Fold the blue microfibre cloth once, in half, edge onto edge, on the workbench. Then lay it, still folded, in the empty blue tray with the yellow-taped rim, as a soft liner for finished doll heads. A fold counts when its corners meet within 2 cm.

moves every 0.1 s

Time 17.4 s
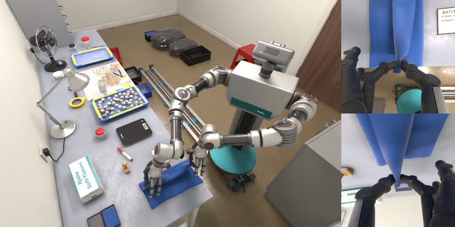C546 R465750361460587470551494414002t500488644i523577645m500508644r477578645e511688460 L527750389469593480461507592003t500513644i523422645m500492644r477423646e623674382

R512519481494498504500t500516492m500478488e506513492 L511518481498499498500
R509515485495498503500t500519491m500475486 L508515484497499498500
R507513487495498503500t500517492i500499500m500476487r500499501 L507512487497499499500
R506513489495498503500t500512495i500498501m500484493r500498501 L506512489497499499500
R505512490495498502500t500509497m500488495 L505512490497498499500
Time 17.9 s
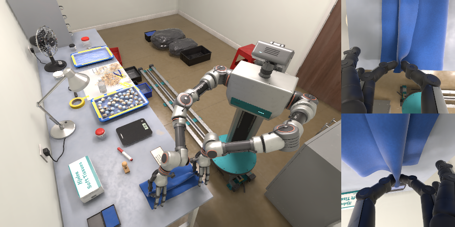C546 R470758352456581461554490417001t500488644i523577645m500508644r477577645e514695457 L531758380472593475460512591003t500513644i523422645m500492644r477423646e625677380

R505512492496498502500i500499500r500499500 L504511492498498499500
R503510494497498501500m500487494 L503509494498499499500
R502508497497498501500t500510496i500501499r500501500 L503508496497499499500
R501504499m500486494
hold
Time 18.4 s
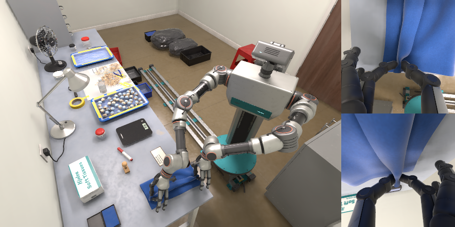C546 R471763349455577456557487419002t500488644i523577645m500508645r477577645e514699457 L533763377473592471458516589003t500512644i523422645m500492644r477423646e624678380

hold
L500500500
hold
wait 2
R500500500500501500500 L500500500500501500500
hold
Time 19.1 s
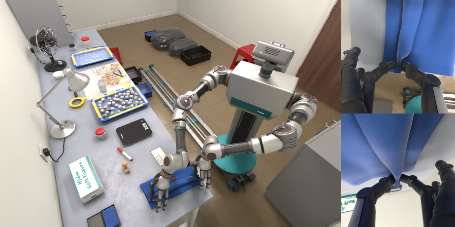C546 R471763349455577456557486419002t500488644i523577645m500508645r477577645e515699457 L533763377473592471459517590003t500512644i523422645m500492644r477423646e624678380

L500500500500501500500
R500500499500501500500i500501500r500501500 Lm500511495r500499499
Rt500504498i500507497m500493497r500507497 L500500499t500496498i500494497m500505498r500493496
R501499498t500493500i500517491m500506500r500516491 L501499498t500506500i500484490m500493501r500486492
R501499498t500486500i500519488m500515501r500523485 L501499497t500513501i500482489m500484502r500481489
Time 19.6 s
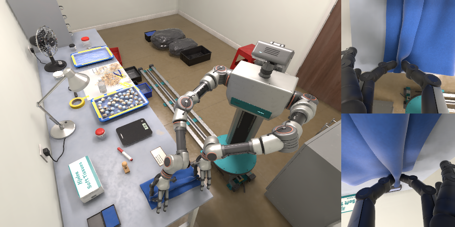C546 R471762348454577456556486418007t500486644i523588640m500510645r477587641e515699456 L533762377473592471459516590008t500514644i523414641m500489644r477414641e624678380

R502499497t500485501i500517488m500517502r500518488 L502499497t500514501m500483502r500483489
R502499497i500511491r500511491 L502499497t500512501i500489493r500487490
R501499497t500494501i500507494m500506501r500505496 L501498497t500506500i500492494m500495501
R501498497t500498500 L501498497i500494495
R501497498 L501497498r500498498
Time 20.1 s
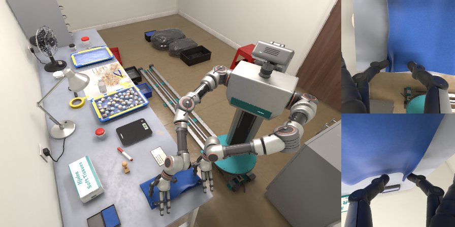C546 R472762347454577456556486418034t500473645i523602629m500525647r477603629e517699455 L534762375473592471459517590035t500527645i523399630m500475647r477398630e625678379

R501494499500499500500 L501494498
R501490499 L501490499i500499499e502492500
R500485499500498500500 L501485499e503489500
R500482500500497500500 L501482499e503489500
R500482500 L500482500e503490500
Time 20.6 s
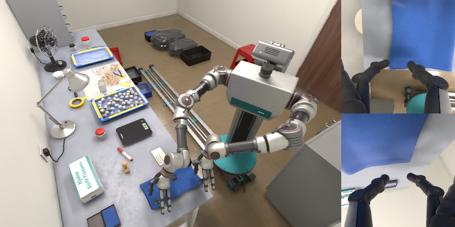C546 R473755347456577454559486420034t500473645i523602629m500525647r477603629e516695456 L534754375473592471459516590034t500527645i523398629m500475647r477398629e627674379

R500483500500499499500 L499484501m500501500e502491501
R498486504501500498500 L498486503501501500500t500499500
R496489508502501498500t500501500m500498500 L496489508501501501500
R492490514504503496500m500499500 L493491515501501502500t500497500i500501501m500505499r500501501
R489492520506506495500t500502500m500498500 L489492521501501502500t500498500i500499500m500501500r500499500
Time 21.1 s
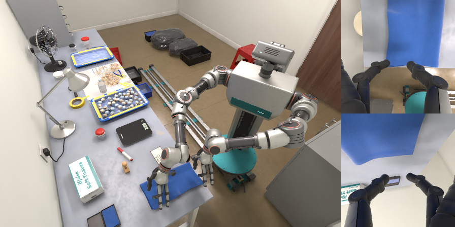C546 R470748351459581459556487418032t500474645i523602629m500524647r477603629e513690458 L532748379471592473460514591031t500526645i523398629m500477646r477398629e627670380

R486493526506507494500t500504499i500499501m500494498r500499501e492487508 L487493526502501502500t500498500i500500501m500504499r500500501
R486494526506507493500t500501500i500501500m500499500r500499500 L487495527502501503500i500500499m500499500
R491496517505505495500r500499500 L491497518i500501500r500501501
Rr500500499 L497499506i500499499
Lr500499499
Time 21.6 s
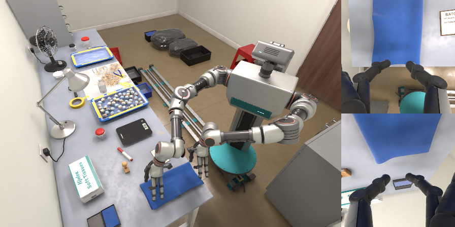C546 R466746360462587468548489413029t500475645i523603629m500522647r477601629e511686461 L527746389468591475461511591029t500524645i523398629m500478646r477398630e623669384

R500500499r500501500
R498502502r500501500 L499503502501500499500
R493513509500499499500 L492513510502498495500
R488525515501498498500 L485524517504496491500
R486529517501497497500 L484528519504495490500
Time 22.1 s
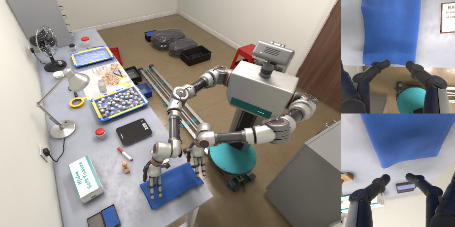C546 R463753365464588469549489414029t500475645i523603629m500522647r477602630e508689464 L524753393478595478458511590029t500524645i523397629m500477646r477399630e617675388

R488528515501497497500 L486526517503495492500
R492522511501498498500 L491522512502497494500
R496519507 L495520508502498496500
R498517503 L498518503
R499516501e502504499 L499516501
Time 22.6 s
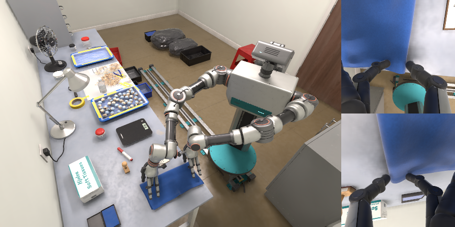C546 R459765369467589469551489415029t500475645i523603629m500522647r477601630e506695467 L520764398487597480455512589029t500524645i523397629m500477646r477399630e608687399

R500512500e502503497 L500512500
R501507500 L500508500
R501506500 Lt500501501
hold
Rt500500501 L500505499t500502501
Lt500498500i500502502m500505499r500499499
Lt500495499i500506505m500510497r500503502
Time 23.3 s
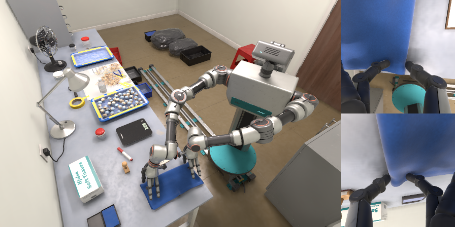C546 R460766369467589469551489415028t500476645i523603629m500523647r477601630e506696466 L520766399486597480455511589028t500523644i523397629m500477646r477399631e608689399

Lr500507505
Rt500501501m500498500 Lt500494499i500506505m500509498r500507506
Rt500503499i500498501m500493498r500500499 Lt500493498i500506505m500510497r500505504
Rt500508498i500495504m500487496r500498502 Lt500494499i500506505m500507499r500502502
Rt500510497i500494505m500485495r500494505 Lt500497500i500507505m500503500r500502502
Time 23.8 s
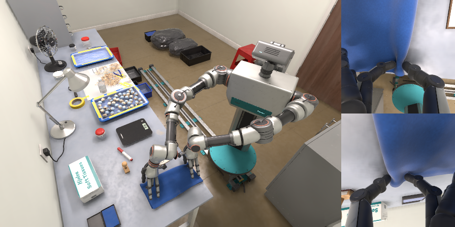C546 R460766369467589469551489415022t500478644i523601630m500518645r477599632e506696466 L520767399486597480455512589010t500516642i523406636m500489643r477408638e608689399

Rt500511497i500494505m500486495r500494505 Lt500497500i500507504m500502500
Rt500514495i500494505m500481492r500494505 Lt500495499m500506498
Rt500511497i500494505m500487495r500494504 Li500505503m500506499
Rt500516493i500493505m500479489 Lt500490497i500505503m500514494r500498499
Rt500516493i500493504m500478488r500497502 Lt500482493i500505503m500525487
